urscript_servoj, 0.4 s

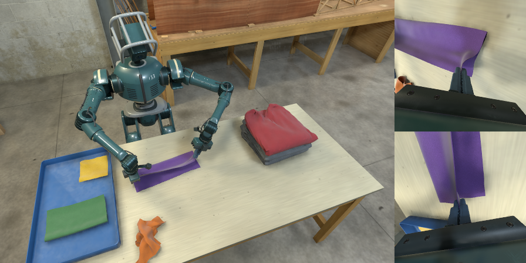R joints 93 16 -119 62 -64 81 -61, 520 -142 860, -27 -4 -96, 95 15 -27, 2. L joints 71 58 -84 98 -83 63 -140, 475 216 872, 7 -43 -90, -8 90 -43, 2. Torso joints 389. Base. Camera 1326 -28 1938, -68 20 -70, 29 96 0
servoj([1.6309, 0.2861, -2.0855, 1.0737, -1.1203, 1.4057, -1.0614]) # right
rq_move(250) # right
servoj([1.2432, 1.0126, -1.4683, 1.7089, -1.4417, 1.0942, -2.4504]) # left
rq_move(250) # left
set_torso([0.389])
set_base([0.000, 0.000, 0.0000])

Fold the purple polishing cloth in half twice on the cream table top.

servoj([1.5468, 0.1955, -2.0787, 0.8593, -1.1070, 1.4555, -1.1610]) # right
rq_move(255) # right
servoj([1.1921, 0.9571, -1.4593, 1.5751, -1.4003, 1.0499, -2.4942]) # left
rq_move(255) # left
